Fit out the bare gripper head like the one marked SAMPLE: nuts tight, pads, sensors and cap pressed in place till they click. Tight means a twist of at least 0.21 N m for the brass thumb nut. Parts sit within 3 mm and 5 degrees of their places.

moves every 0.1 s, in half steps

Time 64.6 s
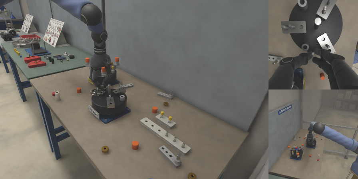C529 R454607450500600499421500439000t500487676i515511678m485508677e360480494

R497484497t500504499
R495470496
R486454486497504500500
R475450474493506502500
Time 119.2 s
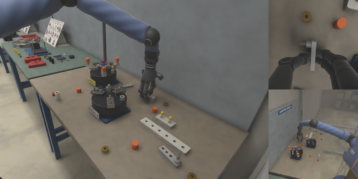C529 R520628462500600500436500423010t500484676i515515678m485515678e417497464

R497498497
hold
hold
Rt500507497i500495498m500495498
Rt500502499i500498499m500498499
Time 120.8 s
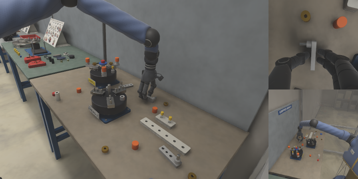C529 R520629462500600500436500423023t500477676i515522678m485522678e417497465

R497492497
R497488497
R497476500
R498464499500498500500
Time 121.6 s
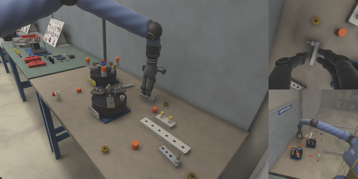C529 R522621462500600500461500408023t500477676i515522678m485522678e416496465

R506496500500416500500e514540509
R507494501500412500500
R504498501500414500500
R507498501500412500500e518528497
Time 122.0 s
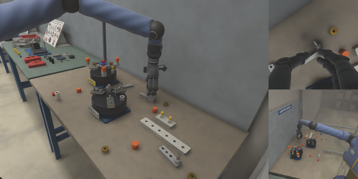C529 R523621463500600499516499401023t500477676i515522678m485522678e416504468

R508498499500412500500e523514488
R510496501503412500500e525504482
R512496502501412498500e523506485
R512496505501414498500e527502481
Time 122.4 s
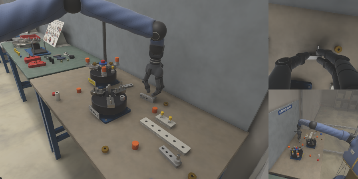C529 R527621464500600499578499437023t500477676i515522678m485522678e419504466

R516498506500418500500e528512482
R519500505500426500500e532516480
R522500505500446500500e538510474
R520498504501466498500e536510476
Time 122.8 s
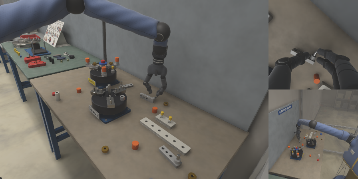C529 R531622465500600499597500477023t500477676i515522678m485522678e423504462

R512494502501484498500
hold
hold
R497496497500500500500
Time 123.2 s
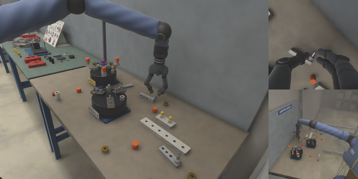C529 R532622465500600500599500484023t500477676i515522678m485522678e424504462

R497500497
R500510497
R500522497500498500500
R498528496
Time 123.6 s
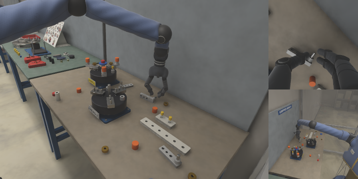C529 R533625465500600499599500485023t500477676i515522678m485522678e425506462

R498526496
R497520497
R497516497
R498510499
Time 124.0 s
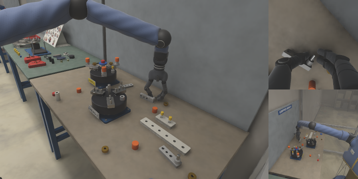C529 R533630465500600499599500485023t500477676i515522678m485522678e426510462

R498504499
hold
hold
R497500500t500505500i500495500m500495500
hold
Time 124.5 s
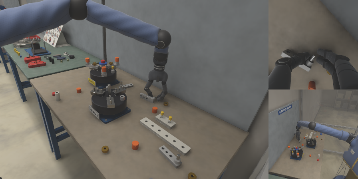C529 R533631465500600499599500485019t500478676i515520678m485520678e426511462

hold
Rt500505500i500495500m500495500
Rt500505500i500495500m500495500
Ri500495500
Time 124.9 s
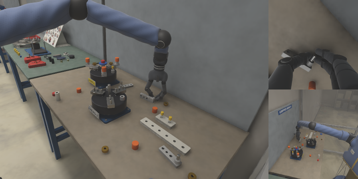C529 R533631465500600500599500485009t500483677i515514678m485515678e426511462

Rt500505500i500495500m500495500
Rt500505500i500495500m500495500
Rt500505500i500495500m500499500
Rt500501499i500500499m500499499
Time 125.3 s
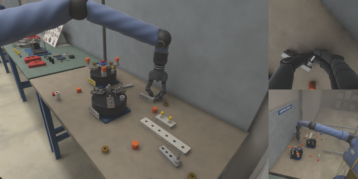C529 R533630465500600499599500485003t500486677i515509678m485513679e426511462

Rt500504498i500499499m500496498
R500502497
hold
Ri500499500
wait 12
R497496495506500492500
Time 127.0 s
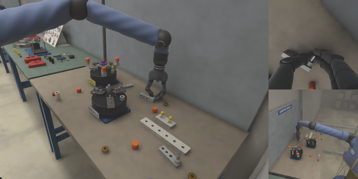C529 R533631465500600500599500486002t500486676i515508677m485513678e427511462

R494490492512500489500
R489486491514500486500
R491484489516502487500e484482507
R491482489516502487500
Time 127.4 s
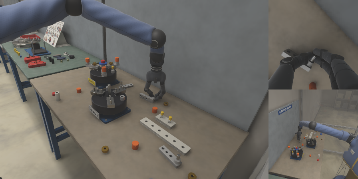C529 R532629464508599510599493485002t500486676i515508677m485513678e421507465

R491484489516500487500
R491486492514500486500
R489486491513500488500
R489488488513500488500
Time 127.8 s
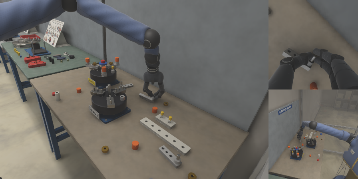C529 R530626462518596521597485483002t500486676i515508677m485513678e416502468

R489488488516500487500
R489490488516500487500
R489490488515500489500
R489490488515500489500
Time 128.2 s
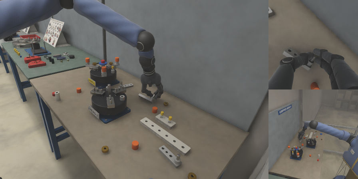C529 R529625460527591532596479481002t500487676i515508677m485513678e413500468

R489490488516500487500e508490491
R488492487516500487500e509490489
R488492487515500489500
R488494487515500489500
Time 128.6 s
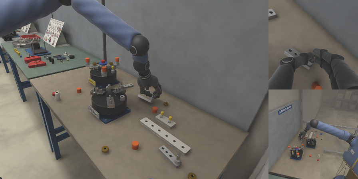C529 R527623458534584542594472479002t500487676i515508677m485513678e413496467

R488494487516500487500
R488496487516500487500
R488496487516500487500t500502499
R489498485515500489500
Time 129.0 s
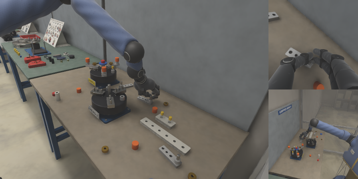C529 R525623455542575551591466475000t500489675i515508677m485510677e415495465

R489498485515500489500m500499500
R492498491509500492500
Rt500501500
Rm500499500
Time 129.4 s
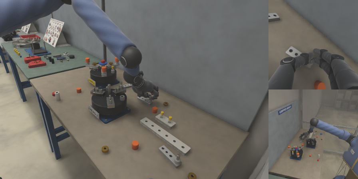C529 R524623454545571554589464474000t500489675i515508677m485509677e417495463

Ri500499500
hold
Rt500494501i500506501m500506501
Rt500482501i500519501m500518501
Rt500474501i500524501m500524501
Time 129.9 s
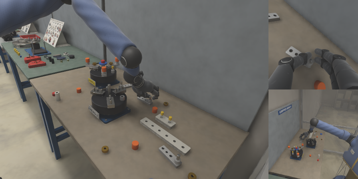C529 R524623454545571554589464474016t500480676i515517678m485518678e418495463

Ri500523500m500522500
hold
Rt500495500
Rm500502500
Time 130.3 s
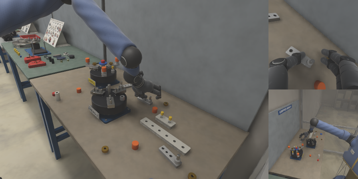C529 R524623454545571554589464474051t500462677i515536678m485536678e418495463

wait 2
R497494500
R496480499499500502500e501492496
R494464500493500505500
R492458504480506517500
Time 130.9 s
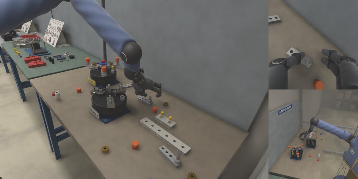C529 R524619454543574552590466474051t500462677i515536678m485536678e416492463

R488464508466516531500e439488535
R489472509465540536500e432484534
R493480505470562532500e438492534
R495486506474574533500e462502523
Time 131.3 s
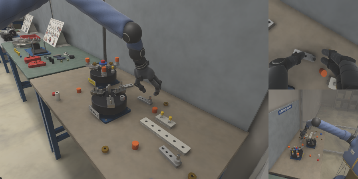C529 R522615455533592522585481451051t500462677i515536678m485536678e402487469

R496490505480576536500e497502503
R497492503486578538500e538492474
R497492503491578539500e568482447
R497492500496578536500e587474427
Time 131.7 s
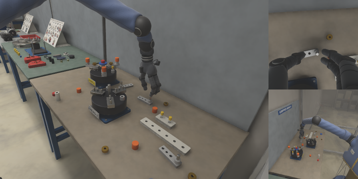C529 R521614455515599502554493416051t500462677i515536678m485536678e406484465

R496494502503578531500e592470415
R493496502505582519500
R492498501504584508500
R490500502502586501500
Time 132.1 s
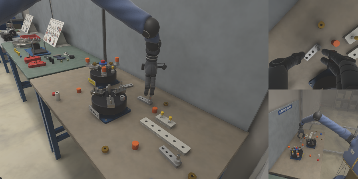C529 R520615456500600500490500400051t500462677i515536678m485536678e417476452

R490504502500584500500e521482466
R490512502500582500500e524486465
R492518501500572500500e523494472
R492524501500548500500
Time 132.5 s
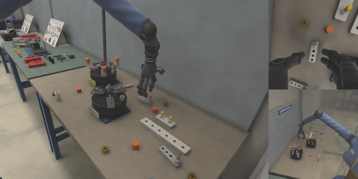C529 R518619456500600500438500421051t500462677i515536678m485536678e420471445

R494528500498522499500
R496518499
R496504499500502500500
R497496497
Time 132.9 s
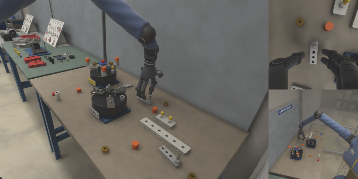C529 R518622456500600499434499425051t500462677i515536678m485536678e421472445

hold
R497498500t500503500i500497500m500497500
R496512502t500505500i500495500m500495500
R494526500501500498500t500505500m500495500
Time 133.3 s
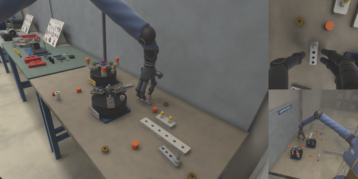C529 R518623457500600499434499425047t500464677i515534678m485534678e422473445

R493532499t500505500i500495500m500495500
R493528499t500505500i500495500m500495500
R496520499t500505500m500495500
R498512499t500505500i500495500m500495500
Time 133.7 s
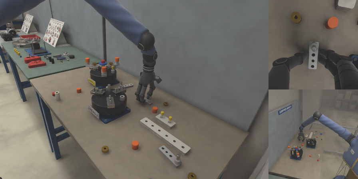C529 R517631457500600500434500425034t500471677i515528678m485527678e423477447

R498504499t500505500i500495500m500495500
Rt500505500m500495500
Rt500505500i500496500m500495500
R497500500t500501500i500499500m500499500
Rt500505498i500496499m500496499
Rt500510496i500492497m500492497
Rt500514495i500490497m500489497
Ri500490497
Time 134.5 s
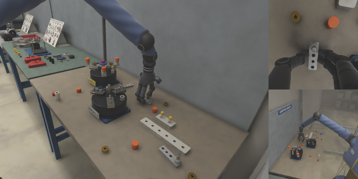C529 R517631457500600500434500425025t500476676i515524678m485524678e423478448

Ri500490497m500489497
R498498499
R498496499
hold
R496494499
R496480499
R494458498500496500500
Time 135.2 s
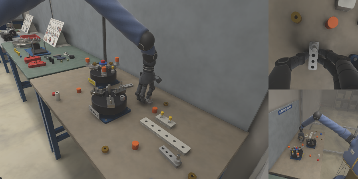C529 R517629457500600500434500425025t500476676i515524678m485524678e422477447

R488428495500484500500e482468490
R477406493498472499500e467456493
R461396488498454499500
R445398485500438500500
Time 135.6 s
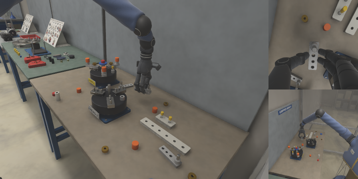C529 R513613455501600500451500413025t500476676i515524678m485524678e413466447

R435410481500422500500
R427426478499412502500e432480531
R424444475497408500500e433490536
R424458475499408502500e437500538
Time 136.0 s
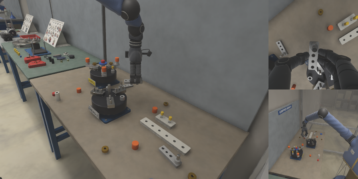C529 R497596450502600500518500402025t500476676i515524678m485524678e394459454

R423474477499410502500e442510540
R427488478497416503500e452518538
R446506483497438503500e473522532
R467520490499464502500
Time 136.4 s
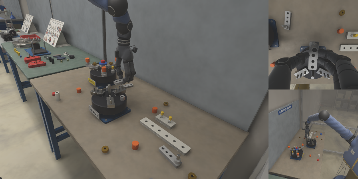C529 R484595447501600500565499424025t500476676i515524678m485524678e382461462

R487516494499484502500
hold
hold
hold
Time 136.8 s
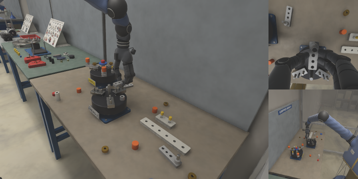C529 R483597446500600500568499427025t500476676i515524678m485524678e381463464

R497504500
R497512503502500501500
R499516502
R498516499
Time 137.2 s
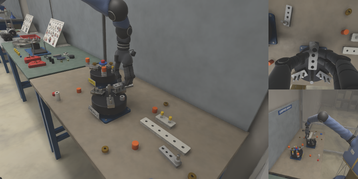C529 R483599447500600500568500427025t500476676i515524678m485524678e383465464

R497516497
R496516499
R496516499
R498516499
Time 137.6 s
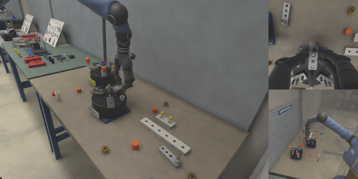C529 R483604447500600500568500427025t500476676i515524678m485524678e384467466

R498508499
hold
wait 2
Rt500506498i500495499m500495499
R497494500t500501500i500499500m500499500
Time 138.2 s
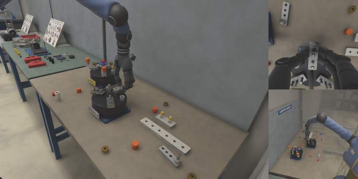C529 R483605447500600500568500427025t500476676i515524677m485523678e385468466

Rt500498500i500502500m500501500
Rt500497500i500503500m500503500
R497494497t500496500i500504500m500504500
R497488497t500492500i500508500m500508500
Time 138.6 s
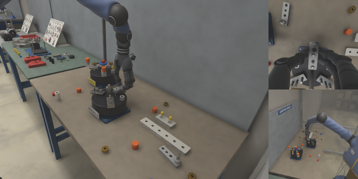C529 R483605447500600500568500427031t500473677i515527678m485526678e384468466

R497474500t500490500i500509500m500510500e502488491
R497456503e496480486
R498434514500502500500e487470481
R499424533500504500500t500498500e483468480
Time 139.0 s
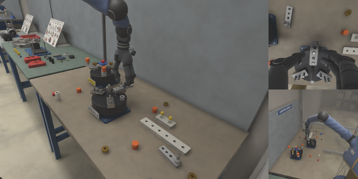C529 R483599448500600500568500426049t500464677i515535678m485535678e381463463

R500442565500508500500e488480490
R500476594500510500500e499500502
R502514606500512500500e511522515
R503538602500512500500e520534520
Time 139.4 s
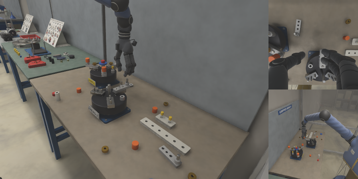C529 R483590463500600500563500422051t500463677i515536678m485536678e379461463

R503552596500510500500e525542523
R501560589501510498500e526548525
R499566585501510498500
R500572581503510500500
